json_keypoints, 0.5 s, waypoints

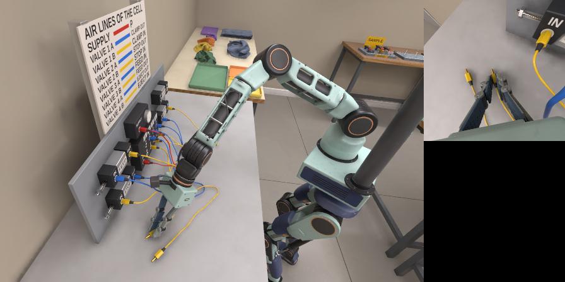R 341 630 24, 8 52 -85, 99 -16 0, 13. Base. Camera 3 850 692, 46 -63 -62, -76 -64 8
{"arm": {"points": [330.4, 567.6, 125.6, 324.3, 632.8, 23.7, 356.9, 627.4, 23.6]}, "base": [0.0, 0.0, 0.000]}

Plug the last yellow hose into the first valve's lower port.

{"arm": {"points": [316.5, 528.9, 184.6, 317.0, 587.4, 79.1, 343.1, 581.0, 79.0]}}
